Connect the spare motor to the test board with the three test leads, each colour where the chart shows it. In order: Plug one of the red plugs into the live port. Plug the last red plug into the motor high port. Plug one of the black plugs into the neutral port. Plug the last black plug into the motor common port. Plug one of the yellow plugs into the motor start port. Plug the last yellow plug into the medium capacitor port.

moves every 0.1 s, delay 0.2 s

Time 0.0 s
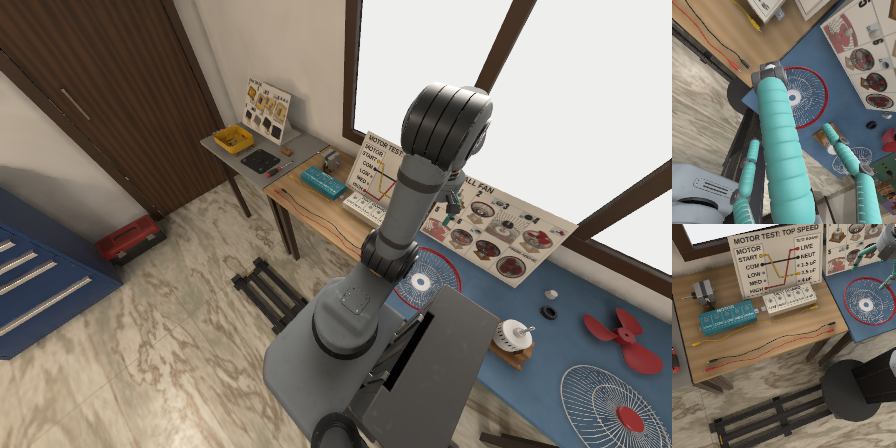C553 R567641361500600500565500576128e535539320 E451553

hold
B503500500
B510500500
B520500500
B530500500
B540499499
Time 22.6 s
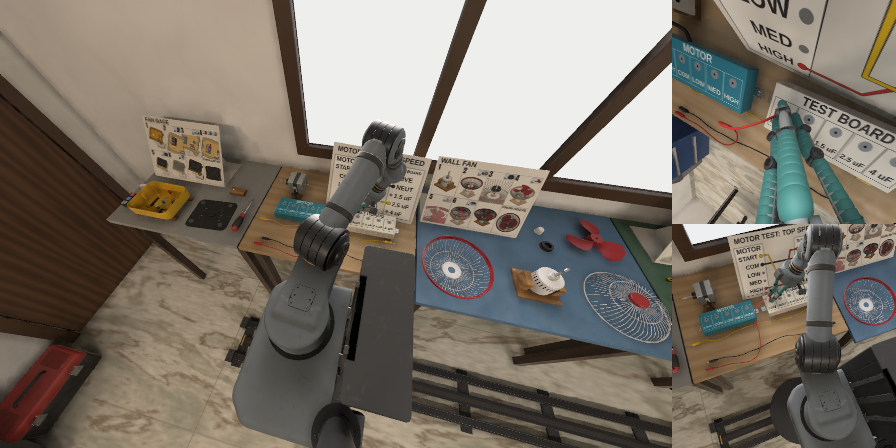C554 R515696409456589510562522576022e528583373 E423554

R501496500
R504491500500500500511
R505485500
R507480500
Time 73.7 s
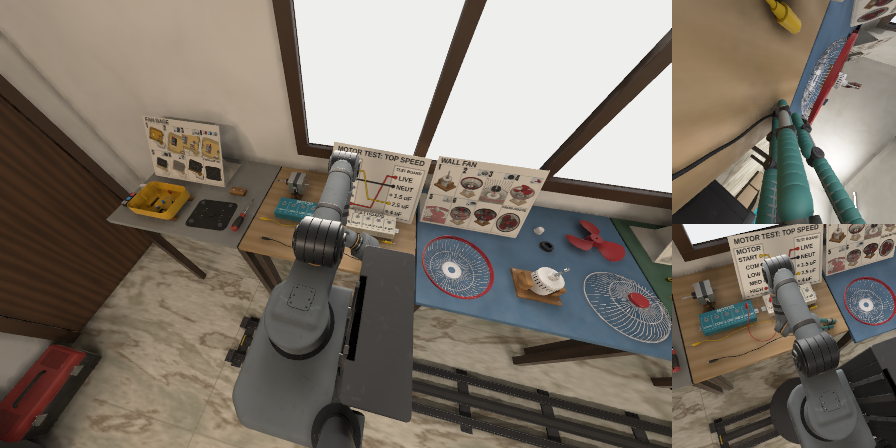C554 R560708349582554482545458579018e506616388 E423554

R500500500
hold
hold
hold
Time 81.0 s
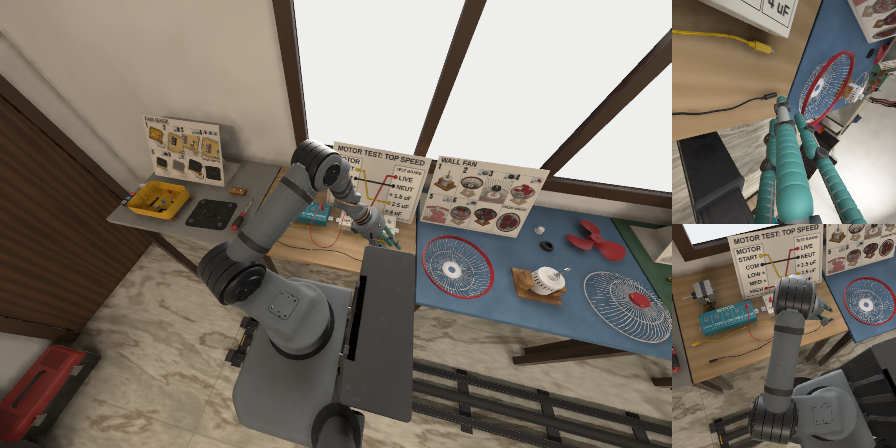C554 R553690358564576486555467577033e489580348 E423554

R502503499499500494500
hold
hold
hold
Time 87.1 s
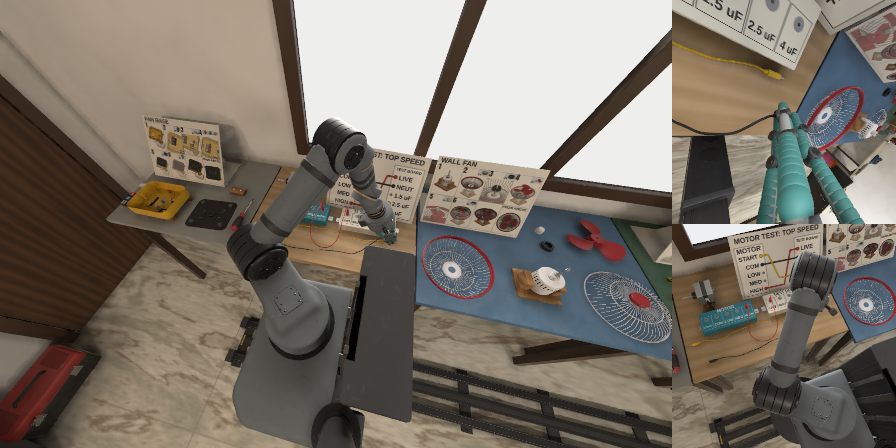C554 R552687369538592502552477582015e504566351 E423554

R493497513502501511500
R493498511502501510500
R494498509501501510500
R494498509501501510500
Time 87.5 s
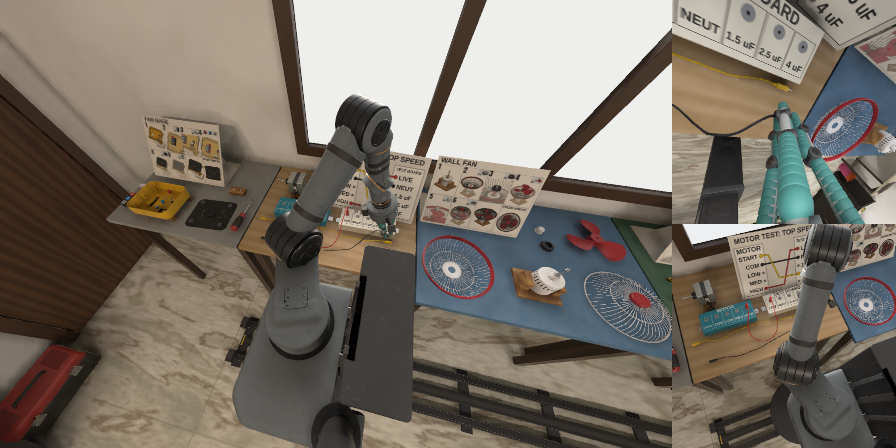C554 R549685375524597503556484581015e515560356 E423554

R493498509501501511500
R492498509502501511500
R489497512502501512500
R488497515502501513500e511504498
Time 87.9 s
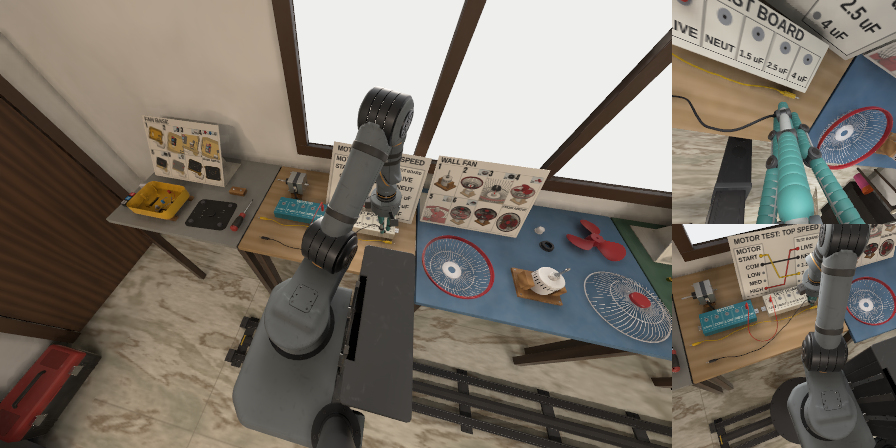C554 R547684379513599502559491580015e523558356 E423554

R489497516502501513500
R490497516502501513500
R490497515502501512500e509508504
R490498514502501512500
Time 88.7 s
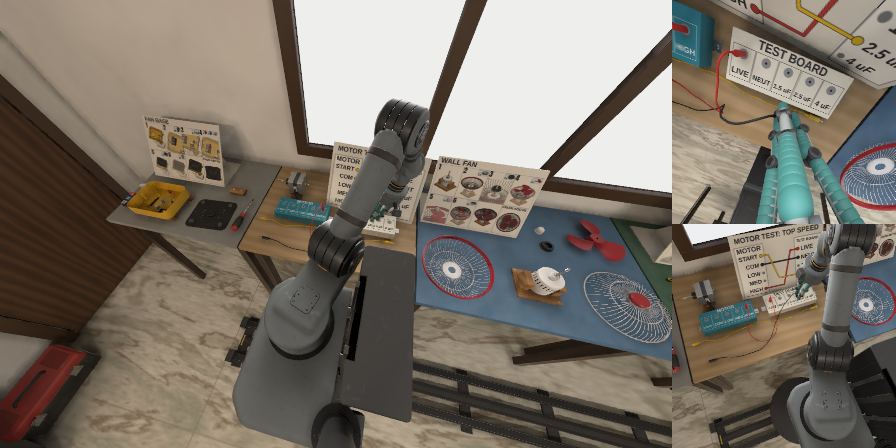C554 R538682391478597507562509578015e532563357 E423554

R487502519501501511500e506518511
R486505520502502511500
R485509520502502511500e504525512
R486511517502501510500
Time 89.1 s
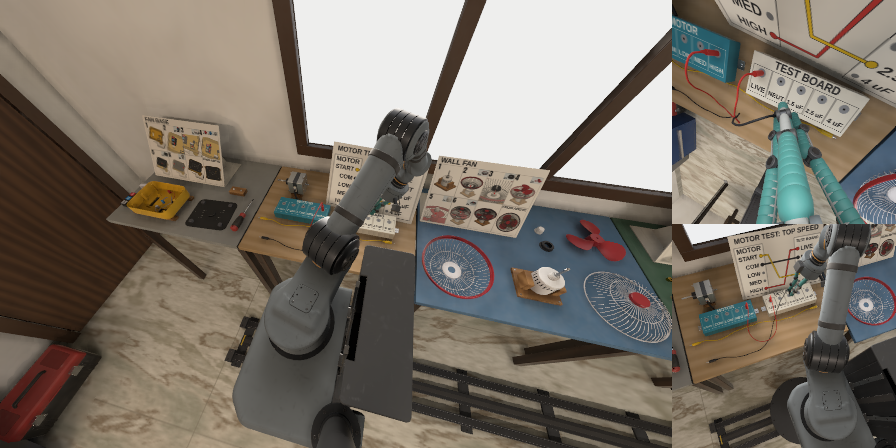C554 R532683400459591509561520577015e536573363 E423554

R489514513501501508500
R494516508501501506500
R498515503e502518504
R499513502
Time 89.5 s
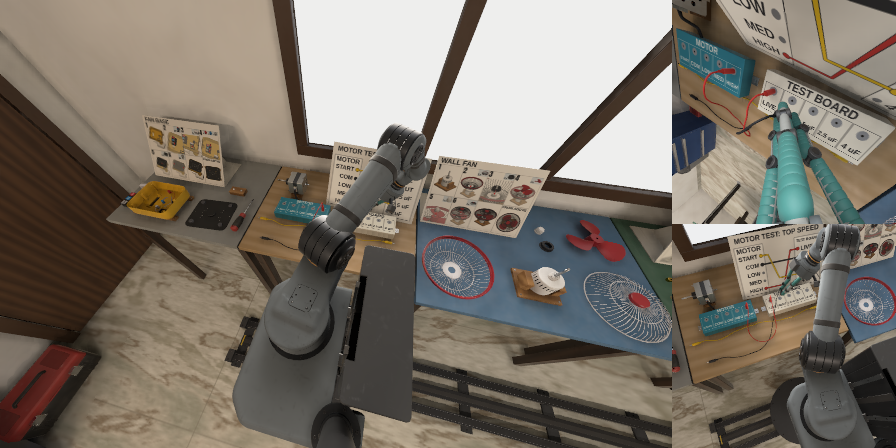C554 R527688406449585510559526576015e538582366 E423554

R498509501
hold
hold
hold
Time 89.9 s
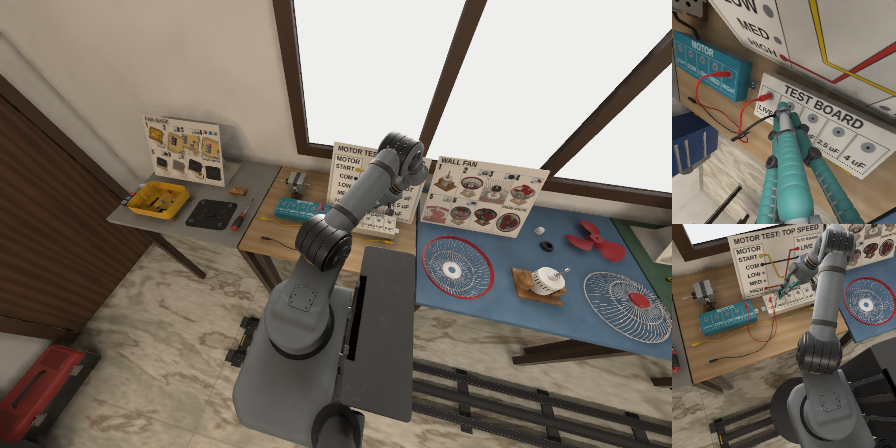C554 R527692406448585511559526576015e538588368 E423554

R500501500
R501502501
hold
R501502500
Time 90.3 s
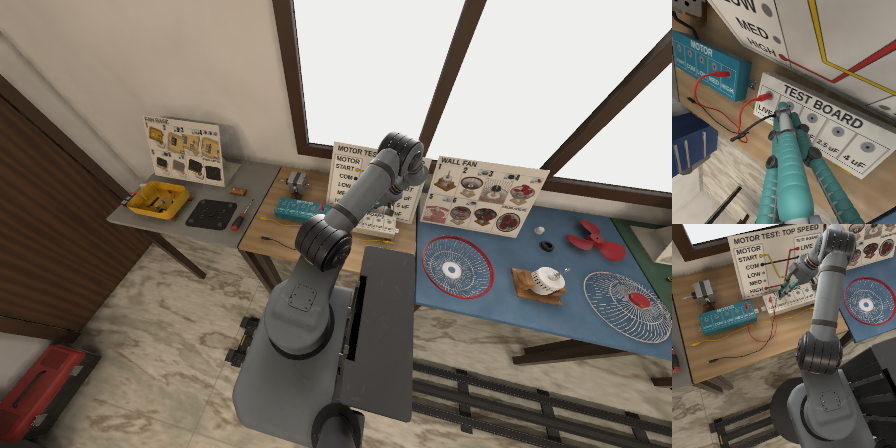C554 R527693407448585511559526576015e538588368 E423554

hold
R500502500
R500503500
R500503500
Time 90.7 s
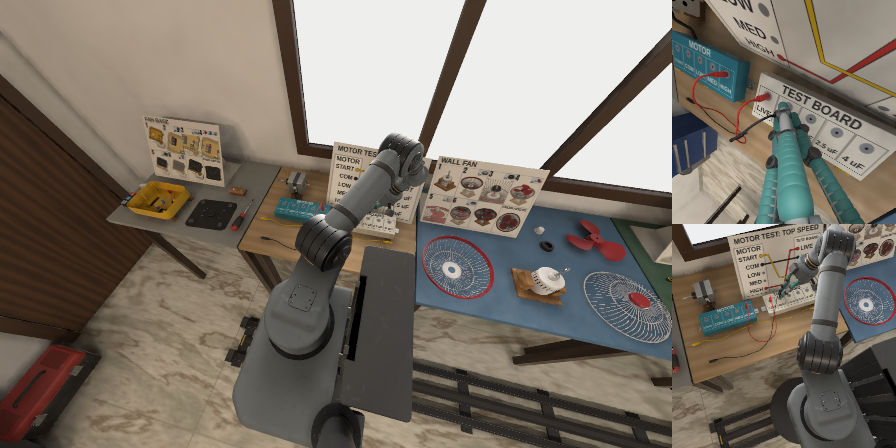C554 R527693407448585511559526576015e539589368 E423554

hold
hold
hold
R501502500
R501504500
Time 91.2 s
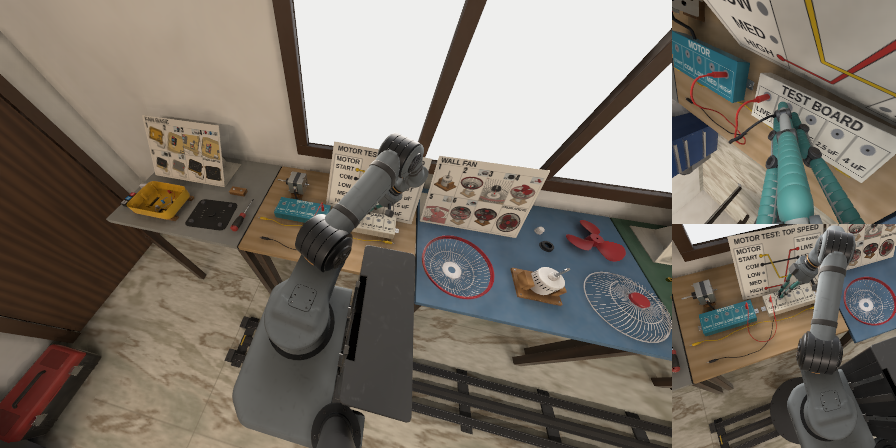C554 R527694407448584511559526576015e539589368 E423554

R501505499
R501506499
R500506499
R500506499
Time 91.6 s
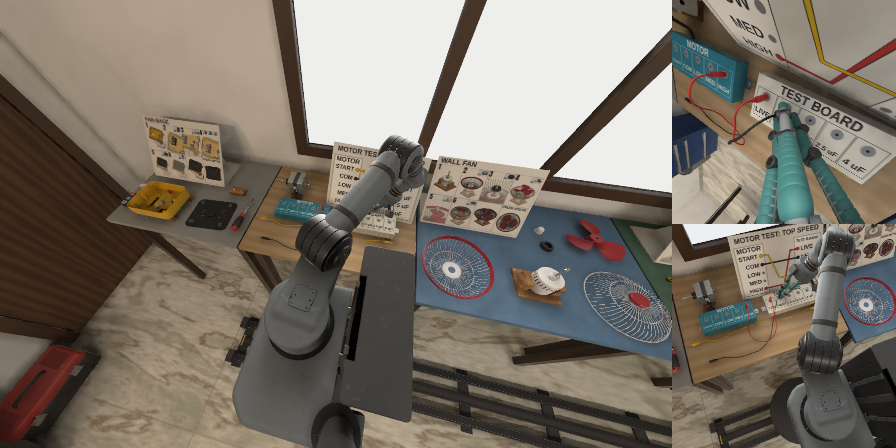C554 R527695407447584511559526576015e539590368 E423554

R500507500
R500508500
R500507500
R500506500
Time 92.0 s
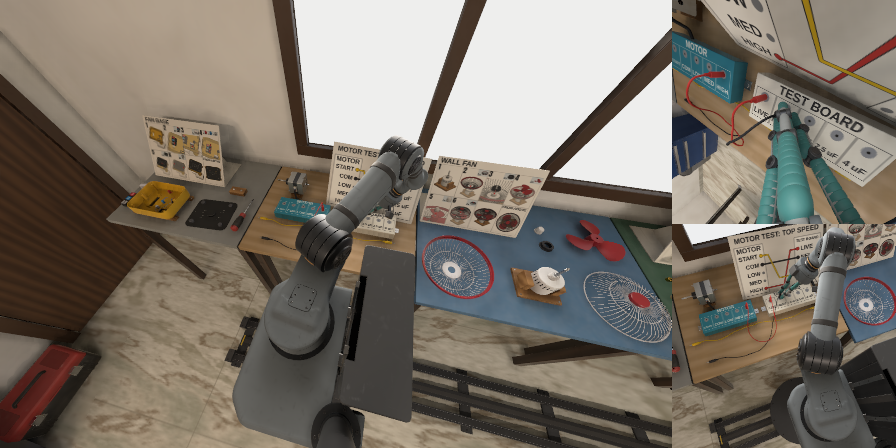C554 R527696407447584512559527576015e540592369 E423554

hold
hold
R499504500
R499503500
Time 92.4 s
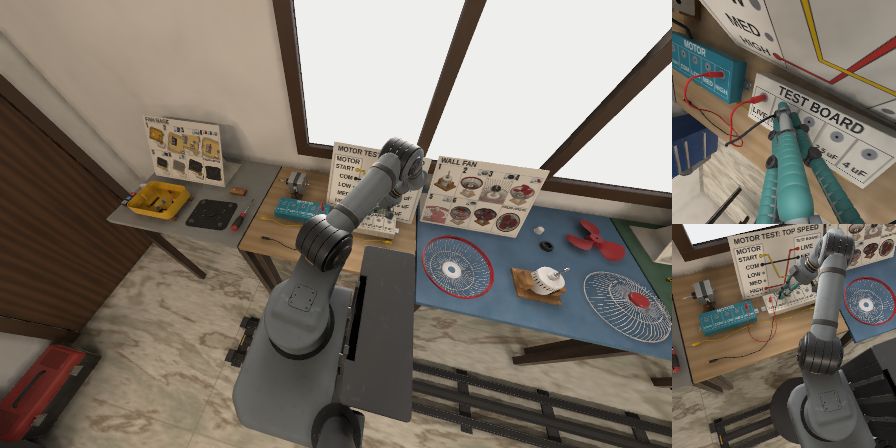C554 R527697407447584512559527576015e540592369 E423554

R499501500
R499500500
R499498500
R500497501
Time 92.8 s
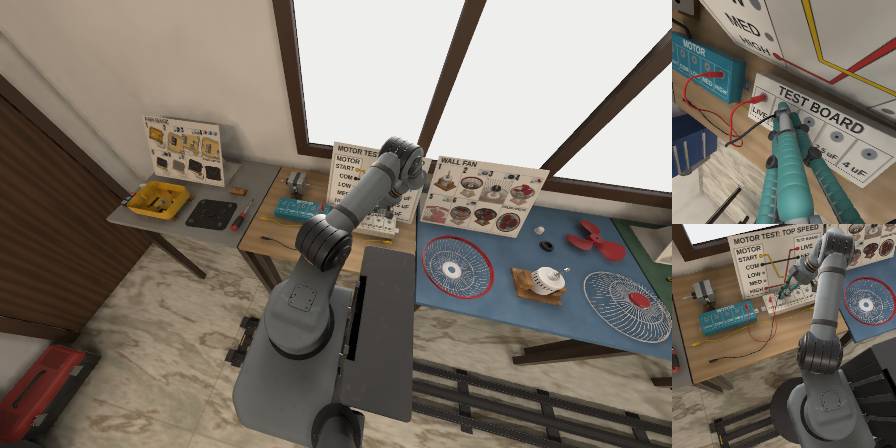C554 R527697407448584512559526576015e539591369 E423554

hold
hold
R500497501501501501514
R500497501501501501507
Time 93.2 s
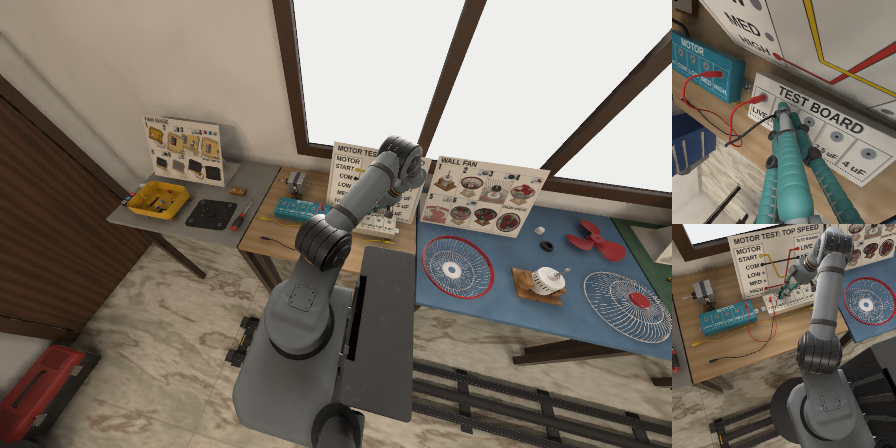C554 R527697406448585510559526576015e539591369 E423554

R500499500
R500501499
R500501499500499500504
R502498499
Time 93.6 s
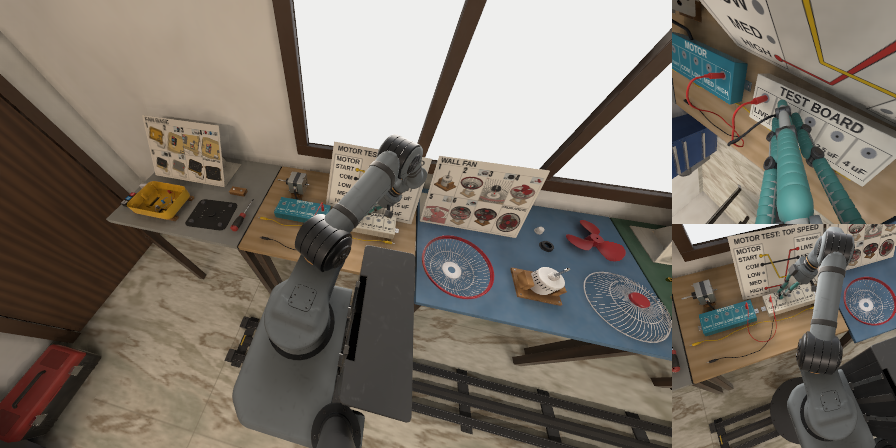C554 R527696407448585512559526576022e539591369 E423554

R504494499500500500511
R507488498
R508483497
R510478497e500490493
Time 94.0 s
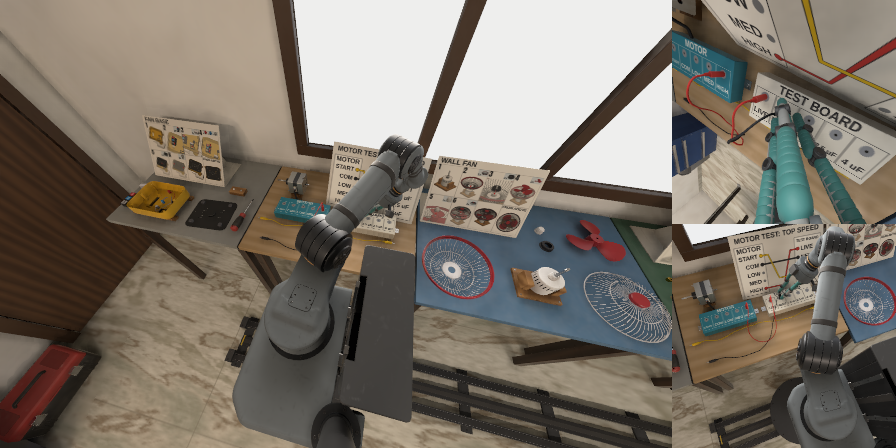C554 R528695407448585511559526576029e539590368 E423554

R511477497
R506485498
R502495499
hold
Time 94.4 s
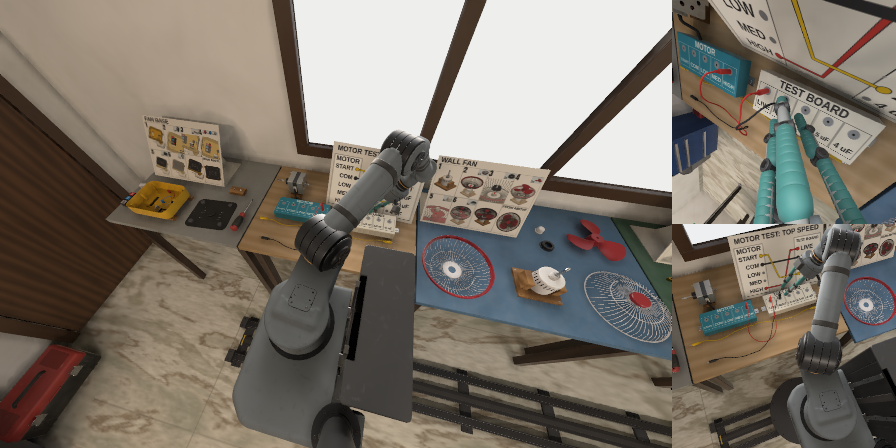C554 R533684405448585512560526576033e540584365 E423554

hold
hold
hold
R500490498499501501500
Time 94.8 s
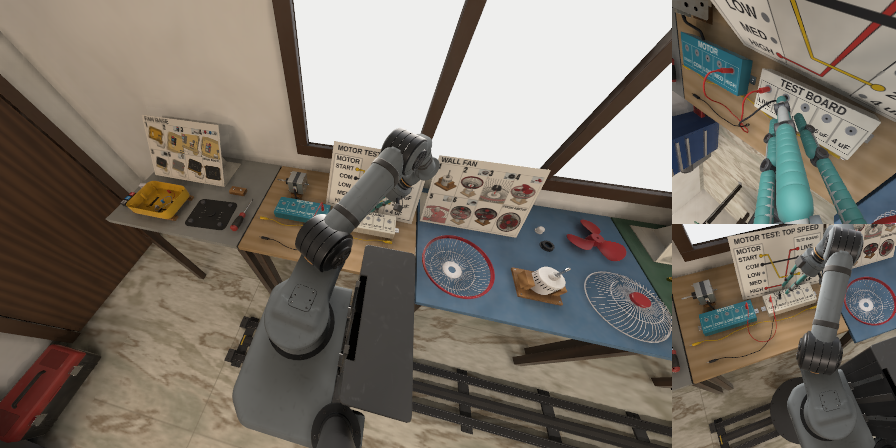C554 R533684405448585511559526576033e540584365 E423554

R499478496498502502500
R496469493497504503500
R493466490496505503500
R489472489495505504500
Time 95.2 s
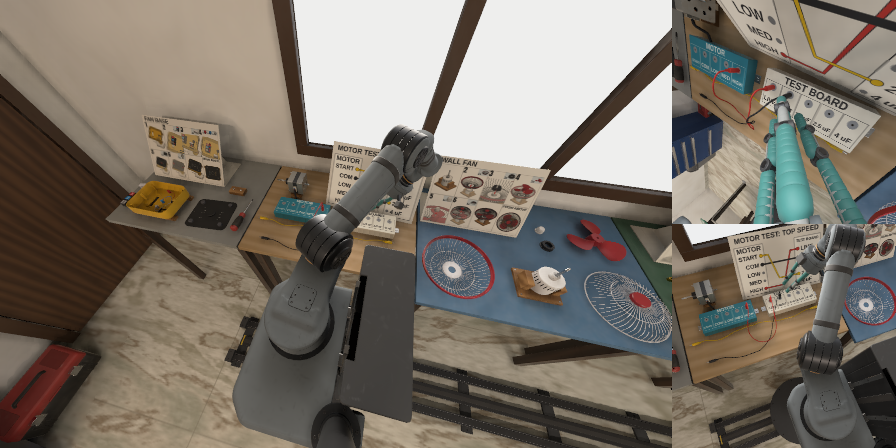C554 R532678404447584511560529574033e539581363 E423554

R485482489494506505500
R478488489494506506500
R470490488494506506500
R462492487494507505500
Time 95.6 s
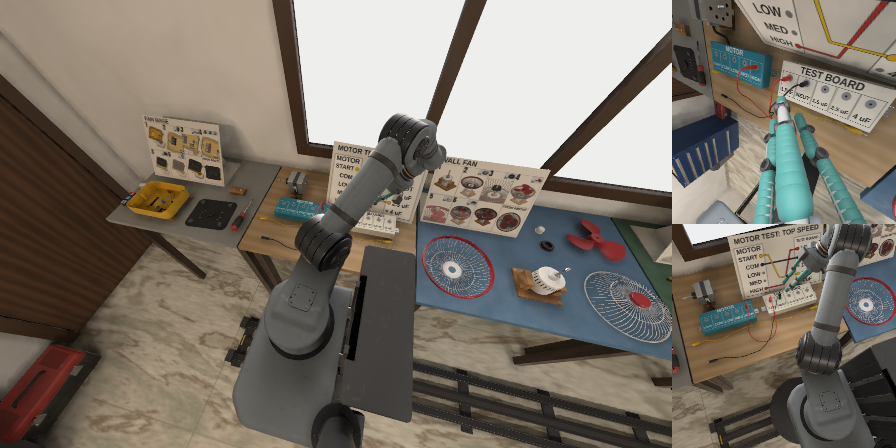C554 R525667399442581510565539565033e535571359 E423554

R457495487494507505500
R455497489494506505500
R457499490494506506500
R459499491494506506500
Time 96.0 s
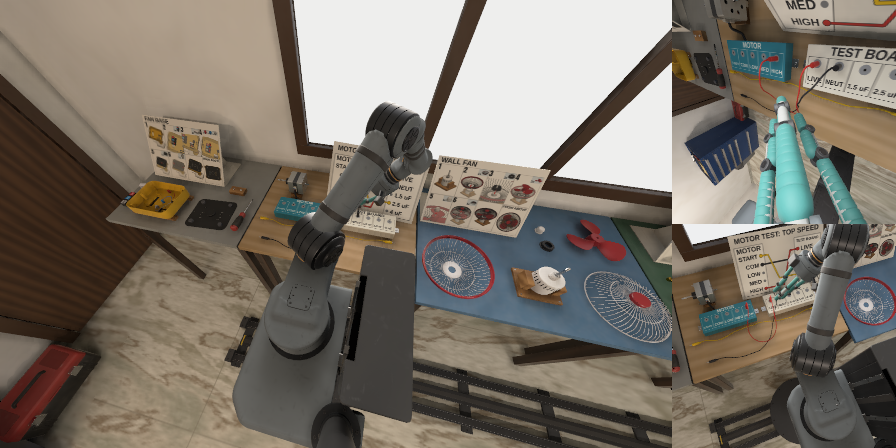C554 R508664393438578510569548554033e526564358 E423554

R461499492494506505500
R462501492494506504500
R462503492494506505500
R462504492494506505500
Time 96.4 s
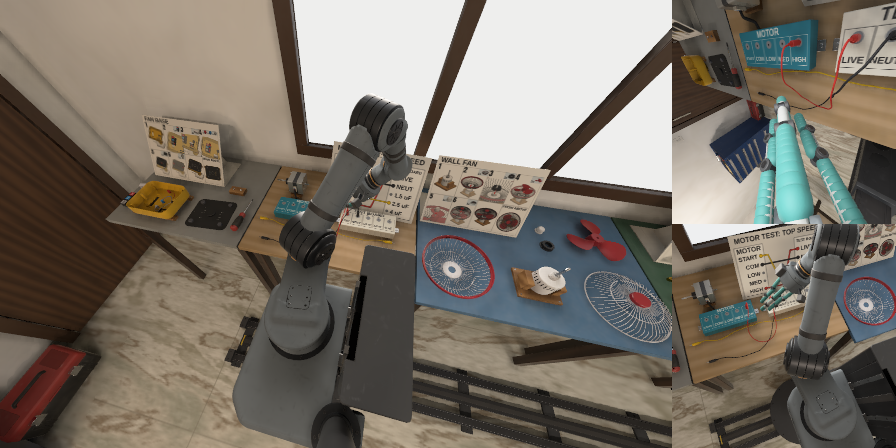C554 R490664389433574510570558543033e518561358 E423554

R462504492495506505500
R462504492495506505500
R462505492495506504500
R463506493494507504500
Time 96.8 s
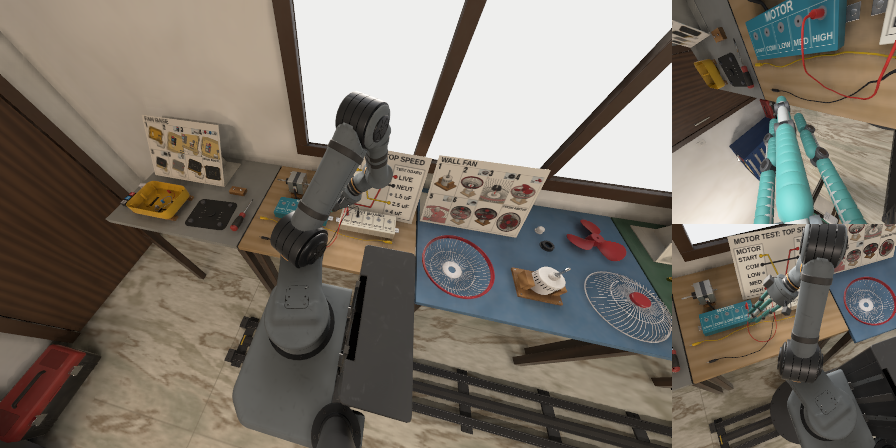C554 R476666386429570510569565533033e513561359 E423554

R463507494494507505500
R464508495495506505500
R466510496495506504500
R467513497494507504500
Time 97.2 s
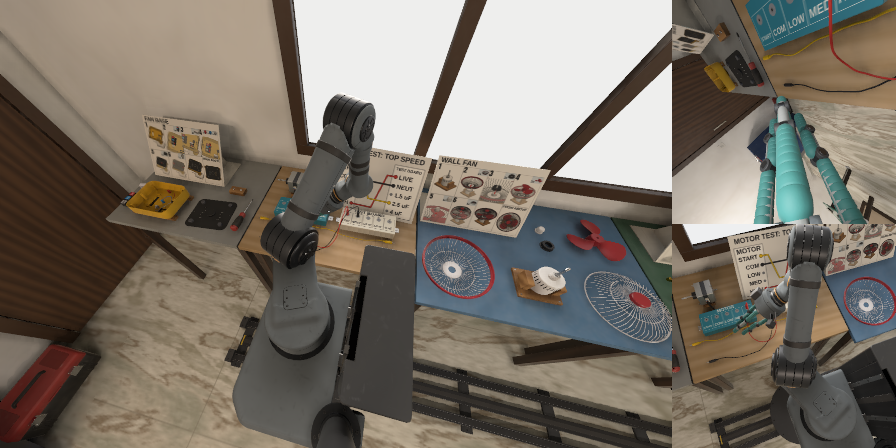C554 R457669383425565512566573519033e504564363 E423554

R468516497494507505500
R469520497495507505500
R471524499495507505500
R472527499494507505500
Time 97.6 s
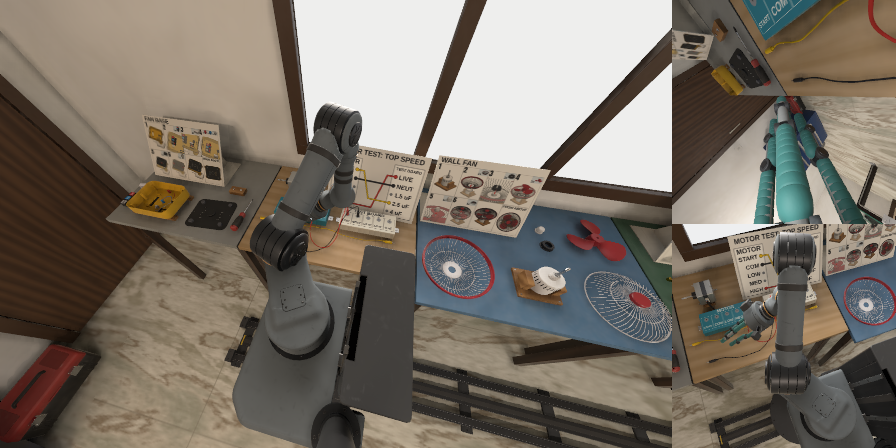C554 R443676382422561515562578505033e499573368 E423554

R473529498494507504500
R474529498495507504500
R475529498495507504500
R480531500
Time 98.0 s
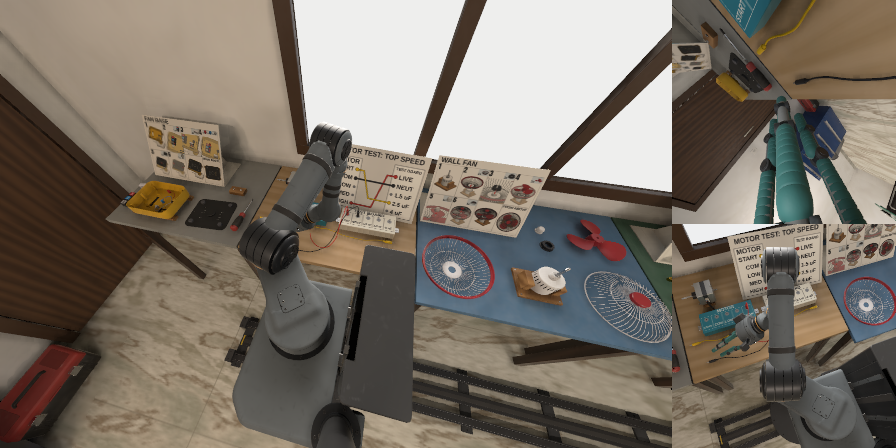C554 R431689381419556518555583492033e495589375 E423554

R484531502499502500500
R489527503
R493520502
R497511501
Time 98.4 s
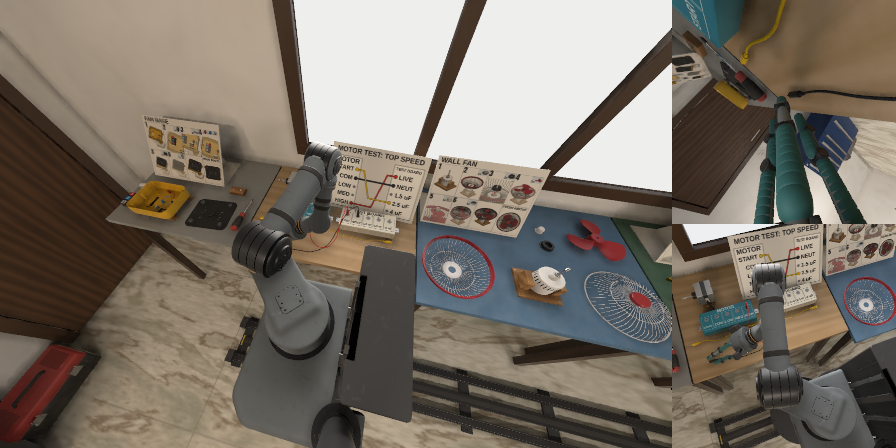C554 R423702381418555519553584487033e489604378 E423554

hold
hold
hold
R500502500500500500490
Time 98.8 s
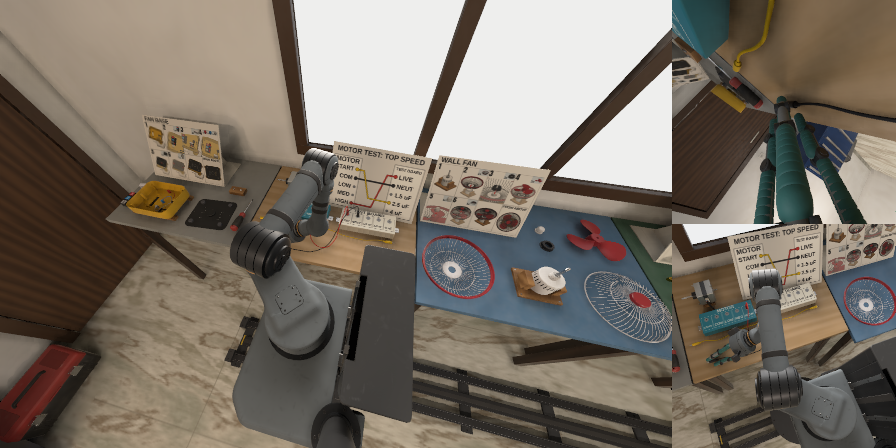C554 R422705382419555519553584487033e488607378 E423554

R500504501
R500505501
R500506501
R500506500
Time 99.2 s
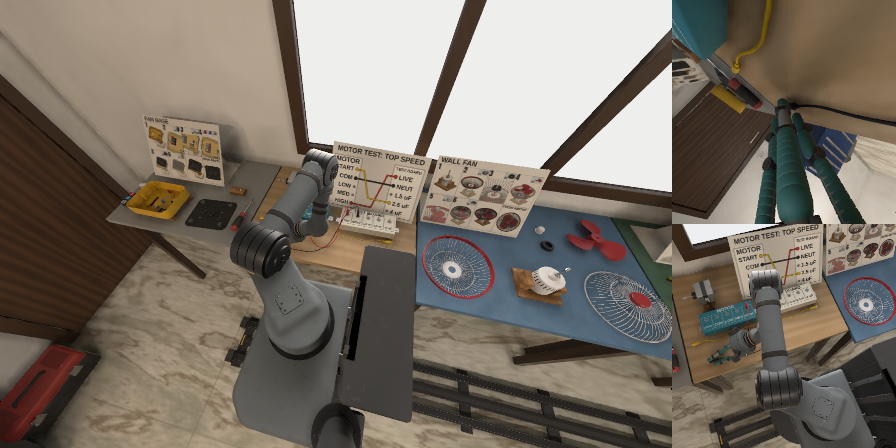C554 R422706382419555519553584487023e487608378 E423554

R500505500
R500504500
R500505500500500499477
hold
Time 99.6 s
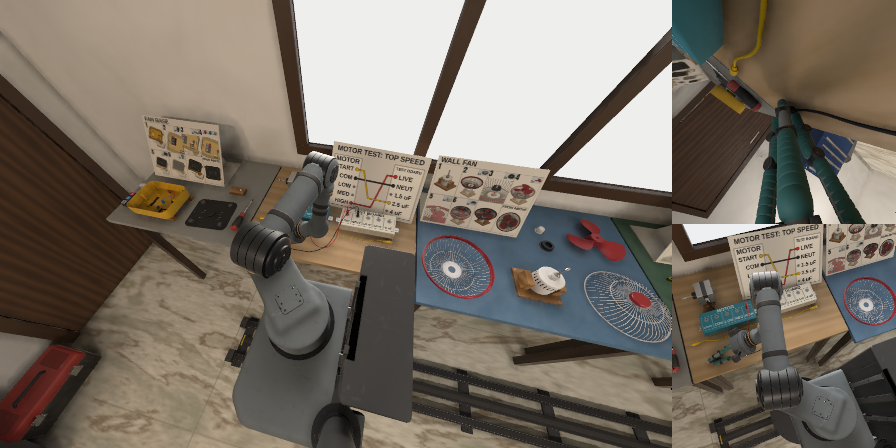C554 R422707382418554520553584488023e487610378 E423554

hold
hold
hold
hold
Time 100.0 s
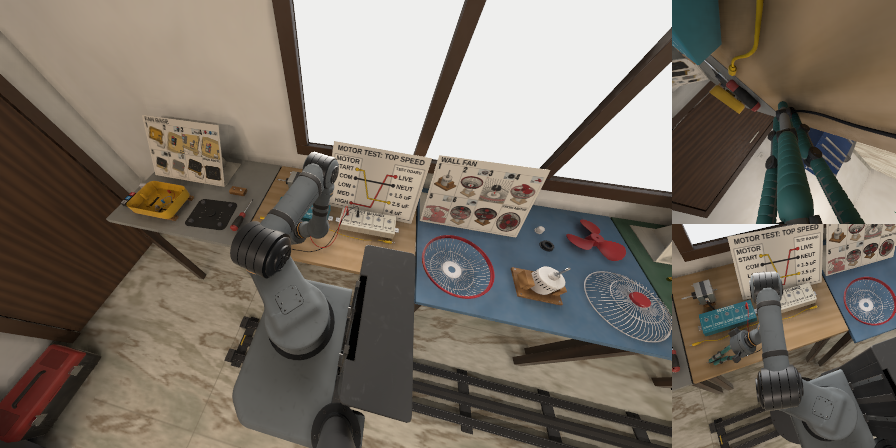C554 R422708382418554519553584488016e488610378 E423554

hold
hold
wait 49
R500499502500500498500
R501495502499500497500
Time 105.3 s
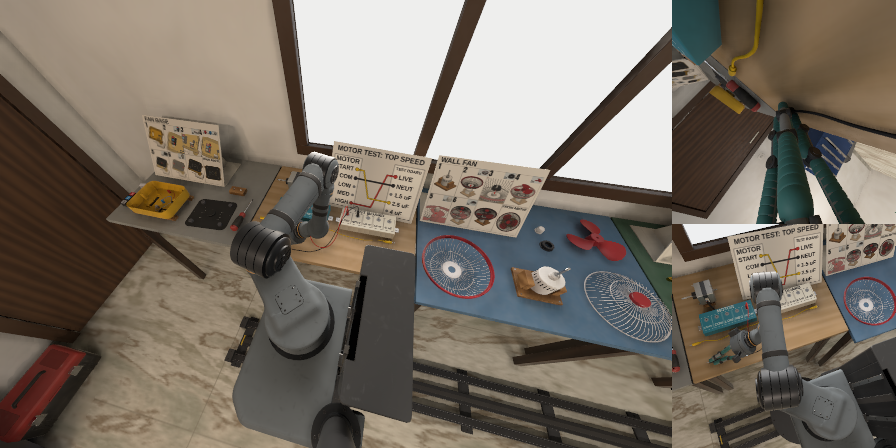C554 R422708382418554519553584488015e488610378 E423554

R501490501499500497500
R501487501499500496500e493479502
R501487502499500494500
R501489503498500493500
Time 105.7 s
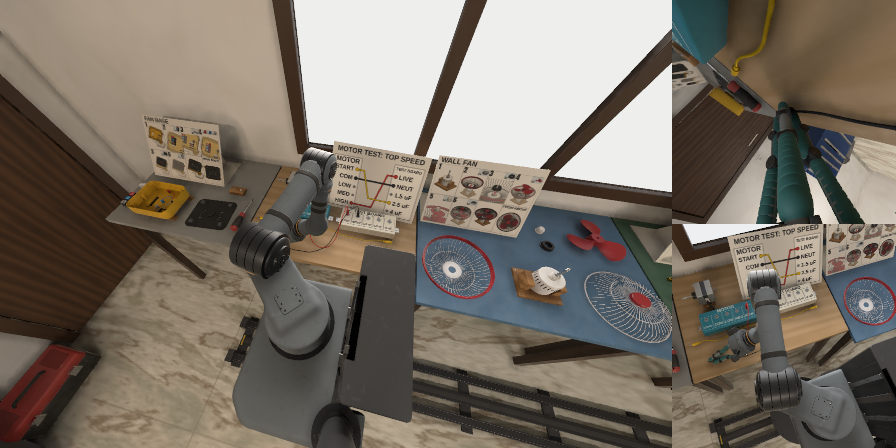C554 R423705382421558519557581487015e485603378 E423554

R501490502498500492500
R502489502498500492500
R503490502498499491500
R504491503498499492500
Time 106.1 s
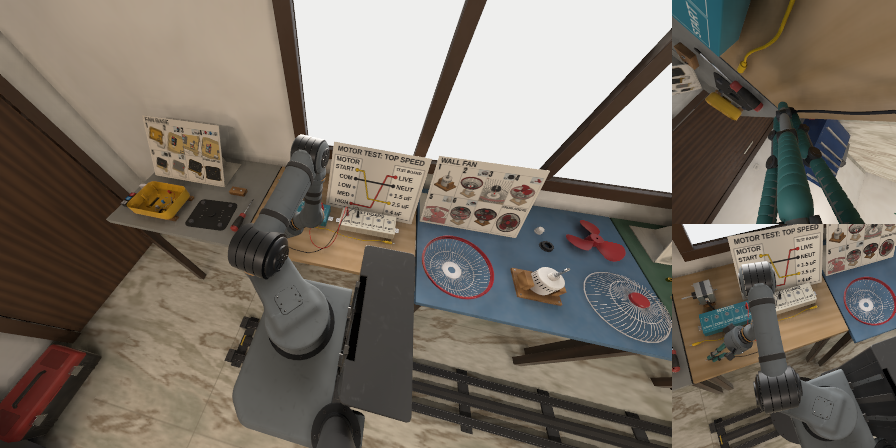C554 R423701383427566518564575485015e480594377 E423554

R502493502498500493500
R501496501499500495500
R500498501
hold
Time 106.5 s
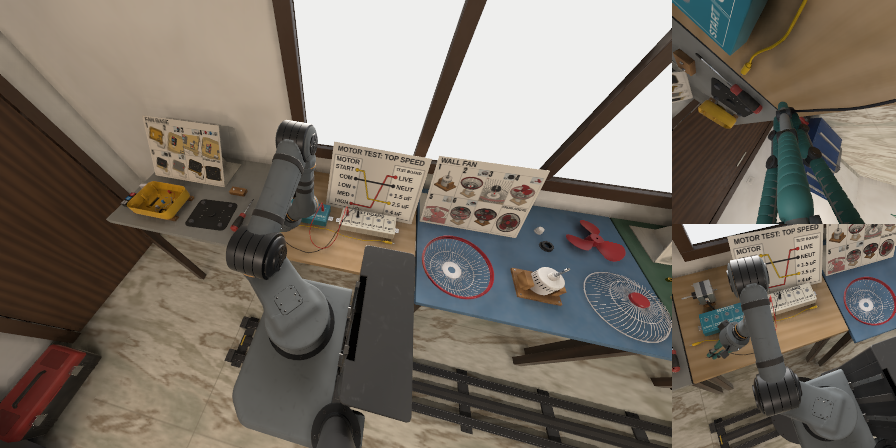C554 R425697384436575515573566483015e472582375 E423554

R501500501
hold
hold
hold
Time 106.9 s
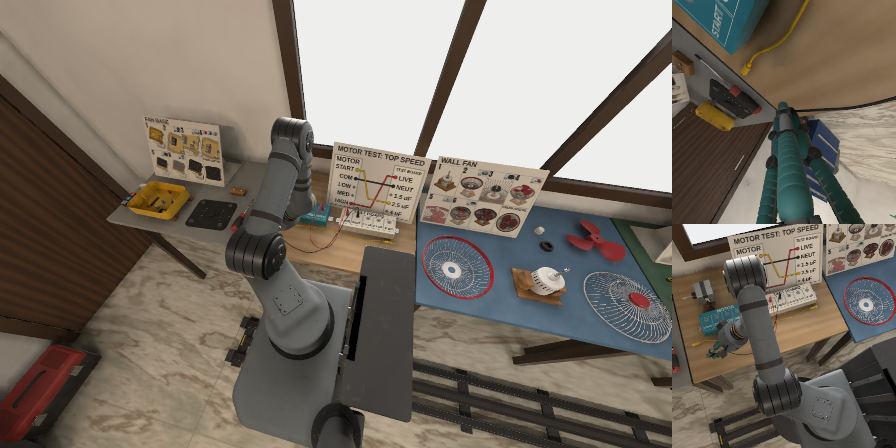C554 R425697384437576515574565483015e472582375 E423554

hold
hold
hold
hold
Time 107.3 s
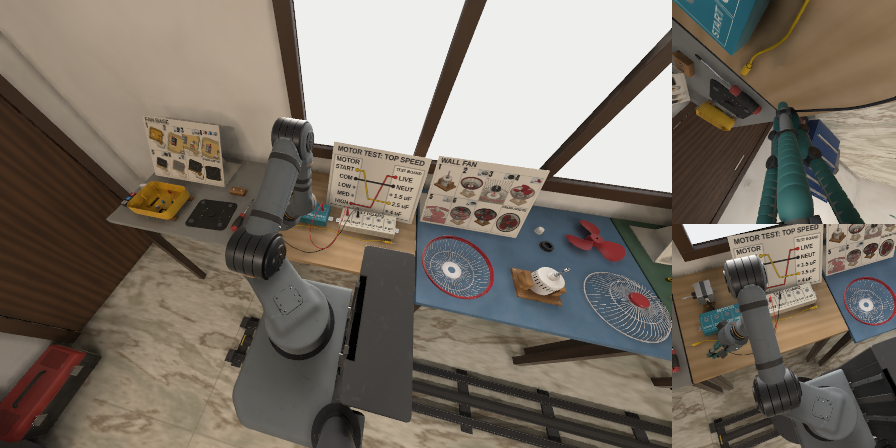C554 R425697384437576515574565483015e472582375 E423554

hold
hold
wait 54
R501497502500499497500
R502495504500498495500
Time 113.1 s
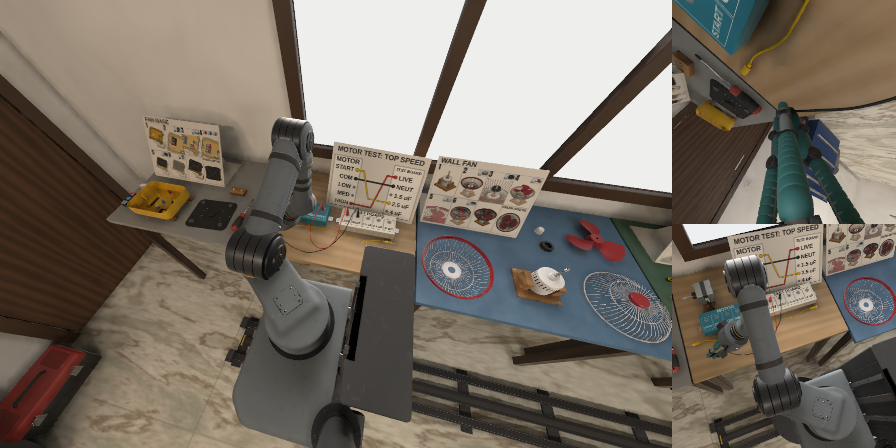C554 R425697384437576515574565483015e472582375 E423554

R503493507500497492500
R505491509501496490500
R505491510501495489500
R505491510501495489500
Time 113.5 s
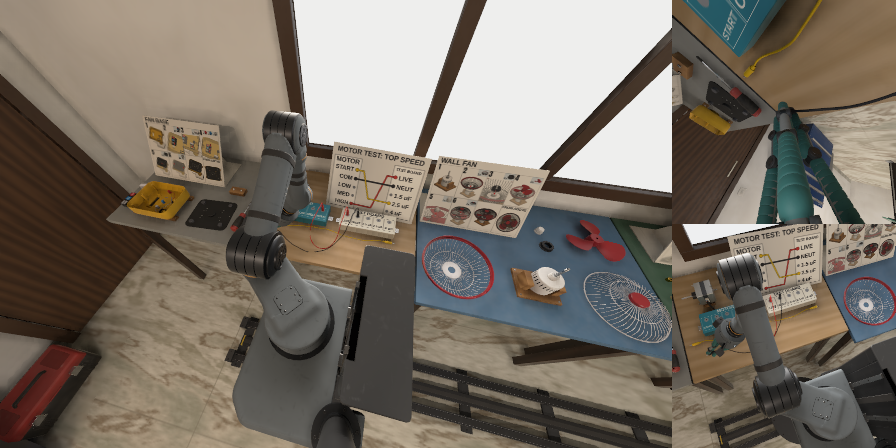C554 R426694387445582513581557487015e466574372 E423554

R505492510500496489500
R505492510500496489500
R505492511501495490500
R506493511501495490500
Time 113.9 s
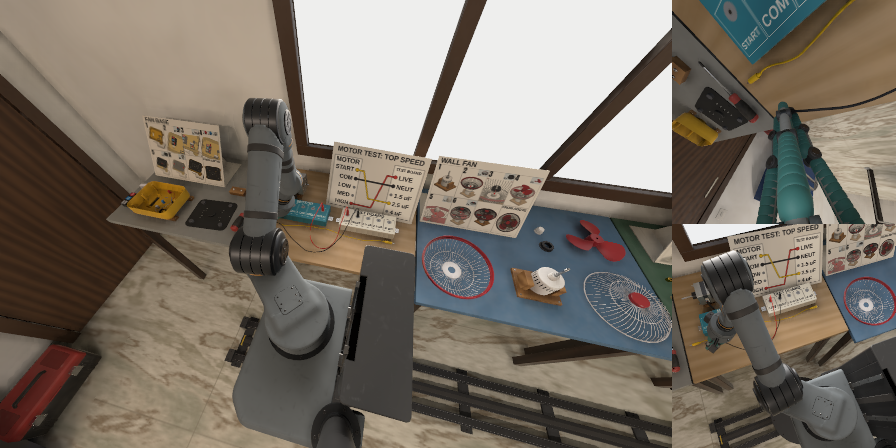C554 R428690391458590510590542493015e459566369 E423554

R506494509501495489500
R506494509501496489500
R506495510500496489500
R506496511500496489500
